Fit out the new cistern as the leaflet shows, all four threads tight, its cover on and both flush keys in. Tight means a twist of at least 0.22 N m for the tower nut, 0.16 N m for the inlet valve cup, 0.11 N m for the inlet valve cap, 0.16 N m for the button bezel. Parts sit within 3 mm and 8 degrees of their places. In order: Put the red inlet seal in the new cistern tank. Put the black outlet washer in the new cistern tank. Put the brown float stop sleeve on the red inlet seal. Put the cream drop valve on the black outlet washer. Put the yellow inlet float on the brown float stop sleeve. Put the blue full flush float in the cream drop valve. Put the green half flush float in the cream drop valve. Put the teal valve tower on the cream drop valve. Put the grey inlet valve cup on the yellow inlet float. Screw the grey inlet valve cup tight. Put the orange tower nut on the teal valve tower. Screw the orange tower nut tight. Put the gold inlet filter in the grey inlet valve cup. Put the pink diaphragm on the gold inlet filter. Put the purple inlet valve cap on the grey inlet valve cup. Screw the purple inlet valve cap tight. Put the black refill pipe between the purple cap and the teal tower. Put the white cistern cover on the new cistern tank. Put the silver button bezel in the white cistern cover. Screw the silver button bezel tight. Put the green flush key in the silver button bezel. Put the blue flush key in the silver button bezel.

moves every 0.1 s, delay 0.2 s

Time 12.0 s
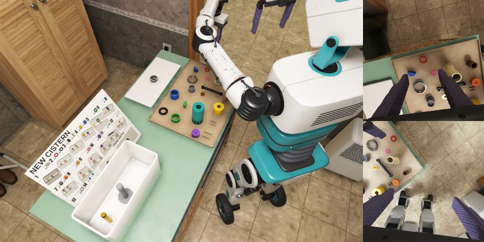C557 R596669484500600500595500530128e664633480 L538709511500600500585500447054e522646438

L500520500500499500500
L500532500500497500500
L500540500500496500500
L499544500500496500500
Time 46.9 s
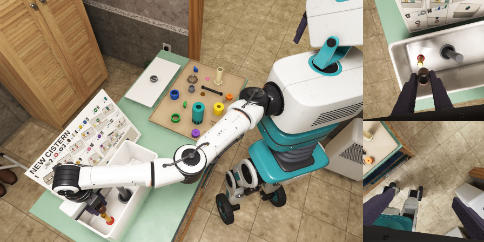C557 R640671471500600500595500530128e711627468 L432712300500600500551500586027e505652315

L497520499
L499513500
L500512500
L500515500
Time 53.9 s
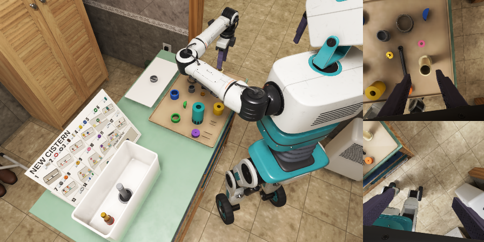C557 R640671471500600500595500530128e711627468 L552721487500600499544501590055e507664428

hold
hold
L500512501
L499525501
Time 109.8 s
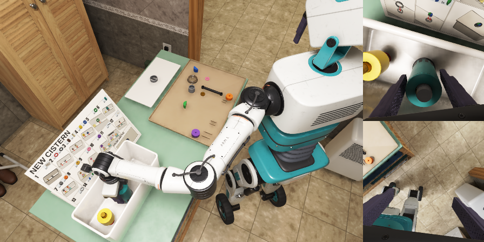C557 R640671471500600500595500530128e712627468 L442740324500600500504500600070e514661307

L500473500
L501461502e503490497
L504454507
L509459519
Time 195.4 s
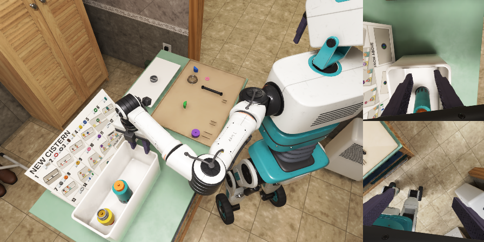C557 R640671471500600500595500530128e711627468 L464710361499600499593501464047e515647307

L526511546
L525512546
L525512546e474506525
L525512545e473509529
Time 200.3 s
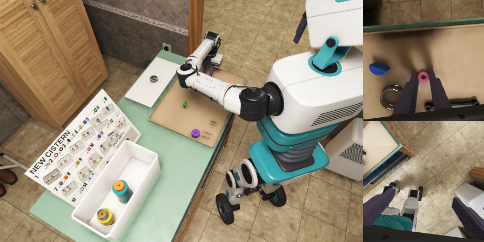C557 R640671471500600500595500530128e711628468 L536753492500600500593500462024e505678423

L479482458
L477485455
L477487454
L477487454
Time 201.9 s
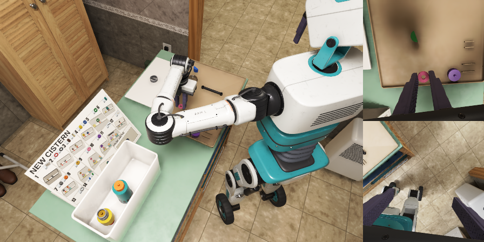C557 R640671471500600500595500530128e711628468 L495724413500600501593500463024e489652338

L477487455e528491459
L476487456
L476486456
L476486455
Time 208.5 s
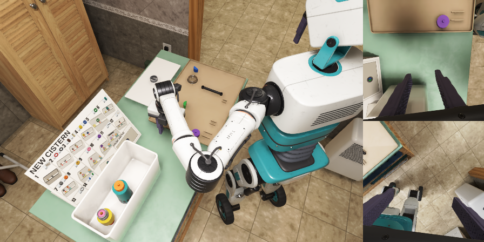C557 R640671471500600500595500530128e711628468 L490718381499600500595501468051e512646310

L531517539
L532517538
L533517539501499500500
L533518539
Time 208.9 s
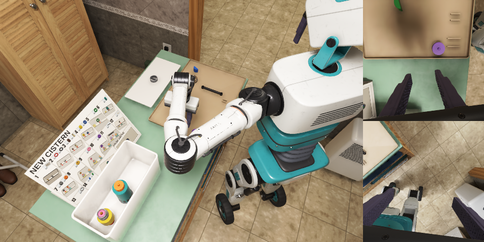C557 R640671471500600500595500530128e711628468 L504726399499600499595500469051e496649325

L532518538
L532518537
L531517536501499499500
L526514529
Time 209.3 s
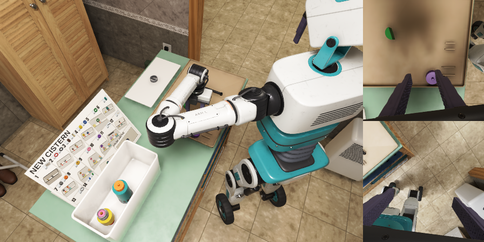C557 R640671471500600500595500530128e711628468 L519734416499600500595501469051e484658351

L518510521
L509505511
L503501503500500500500
hold
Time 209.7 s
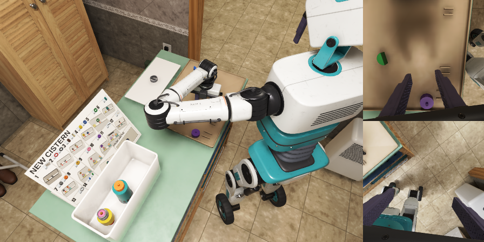C557 R640671471500600500595500530128e711628468 L527739426500600500595500470051e482665366

hold
L500500500 B500500501
B500500511
B500500527
B500500544
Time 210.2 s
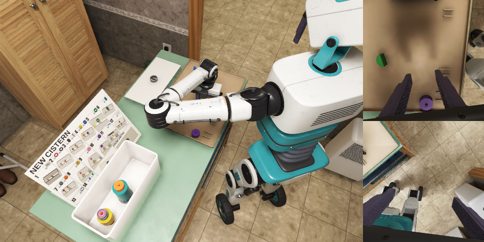C557 R639671472500600500595500531128e710628469 L527739425500600500596500472051e482665365

L499500499 B500500555
R499500500 B500500559
B500500555
B500500545
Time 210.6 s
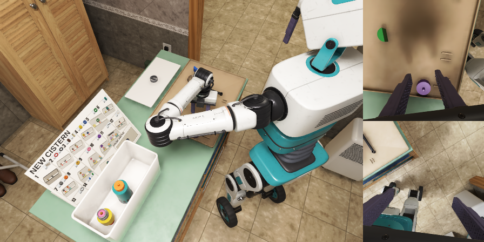C557 R624671473500600500589500546128e694628482 L520739409500600500599500487051e485665343

B500500529
B500500511
R501500500 L501500501
hold
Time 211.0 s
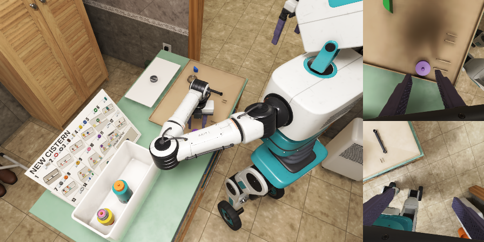C557 R614671473500600500584500554128e684628489 L517739400500600500600500497051e489665330

hold
R500500500
hold
hold
L499514501
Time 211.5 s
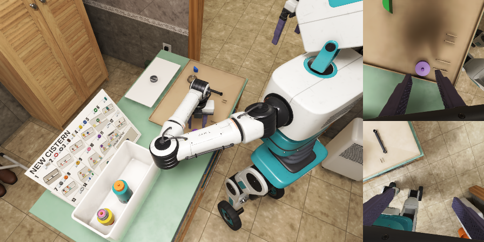C557 R615671473500600500584500554128e684628489 L518739400500600500600500496051e489665331

L499528502
L499531501
L500528501
L500522500
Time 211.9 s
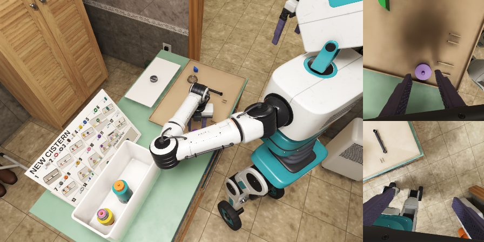C557 R615671473500600500584500554128e684628489 L517748401500600500600500496051e489668332

L500515500
L500508500
hold
hold
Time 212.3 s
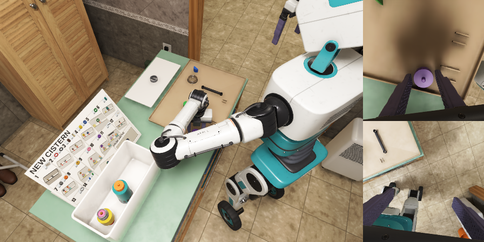C557 R615671473500600500584500554128e684628489 L517755401500600500600500496051e489670333

L500494500
L500484500
L500473501
L500468500
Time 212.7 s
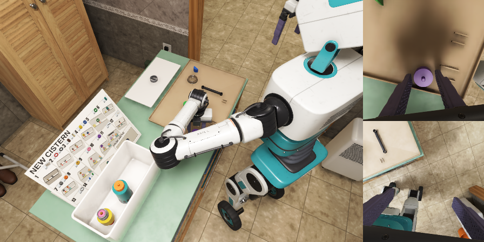C557 R615671473500600500584500554128e684628489 L517750401500600500600500496051e489669333

L500472500
L500480500
L500489500
hold
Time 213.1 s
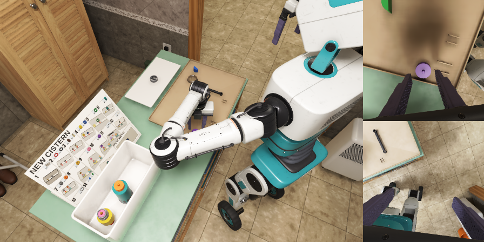C557 R615671473500600500584500554128e684628489 L517739401500600500600500496051e489666331

hold
hold
L499514500
L499528500
L500532500500499500500
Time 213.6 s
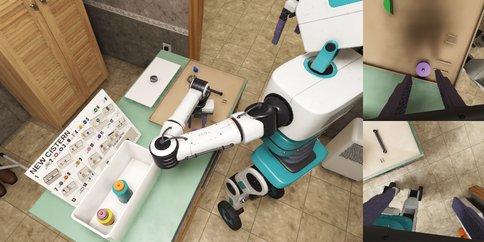C557 R615671473500600500584500554128e684628489 L517739401500600500600500496051e489666332

L500529500
L500522500
L500515500
L500508500
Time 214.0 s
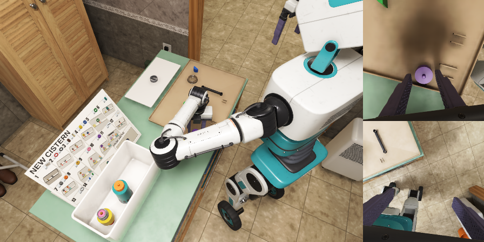C557 R615671473500600500584500554128e684628489 L517754401500600500600500497051e489670333

hold
hold
L500494500
L500484500
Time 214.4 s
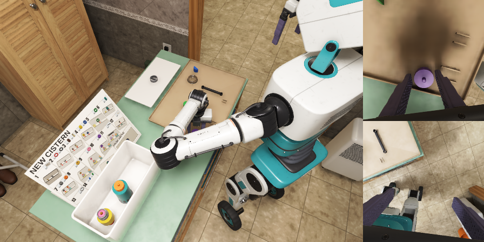C557 R615671473500600500584500554128e684628489 L517755401500600500600500497051e489670333

L500473500
L500468500
L500472500
L500480500
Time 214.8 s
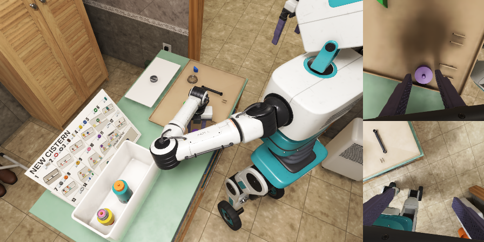C557 R615671473500600500584500554128e684628489 L517746401500600500600500497051e489667332

L500489500
hold
hold
hold
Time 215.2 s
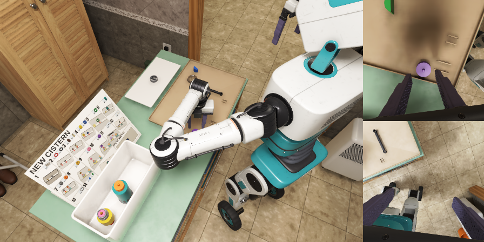C557 R615671473500600500584500554128e684628489 L517739401500600500600500497051e489666331

L500514500e499499501
L500528500
L500531501
L501529500
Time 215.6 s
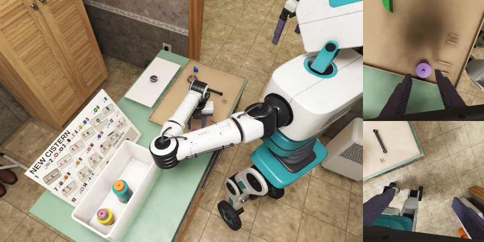C557 R615671473500600500584500554128e684628489 L517745401500600500600500497051e489667332

L500523500
L500515500
L500507499
L501504499
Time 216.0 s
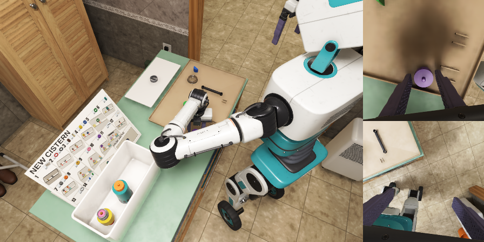C557 R615671473500600500584500554128e684628489 L517755401500600500600500497051e489670334

hold
hold
L500495499
L500484500
L500472501
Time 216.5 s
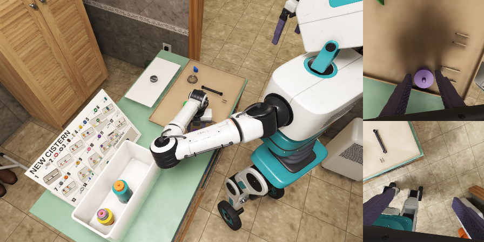C557 R615671473500600500584500554128e684628489 L517754401501600500600499497051e489669333

L500468500
L500472500
L500480500
L500490500
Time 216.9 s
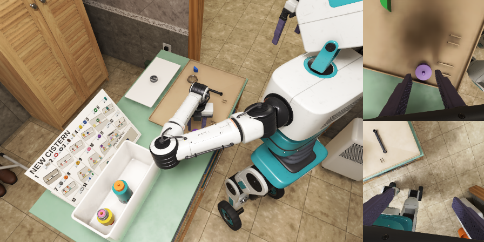C557 R615671473500600500584500554128e684628489 L517741401500600500600500497051e489666332

L500497500
hold
hold
L500514500
L500528500
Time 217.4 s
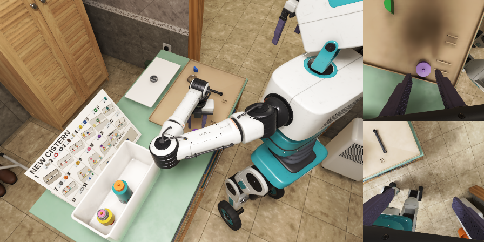C557 R615671473500600500584500554128e684628489 L517739401500600500600500497051e489665332

L500532500
L500529499
L500522499
L500515500
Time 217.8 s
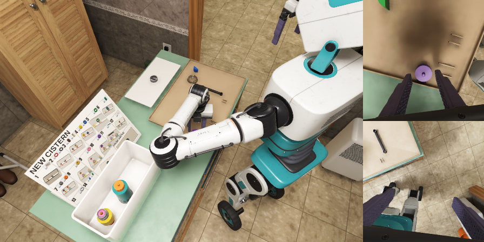C557 R615671473500600500584500554128e684628489 L517750401500600500600500497051e489669333

L500508500
hold
hold
L500494500
